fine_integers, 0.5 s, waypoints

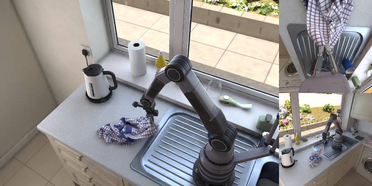R 264 242 178, 2 -8 -100, 89 -45 5, 2. Camera -561 414 1272, 69 -10 -71, -22 -97 -7
26433,24175,17846,26107,16051,-320,203

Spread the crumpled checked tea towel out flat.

26447,19761,29582,26604,15075,261,486
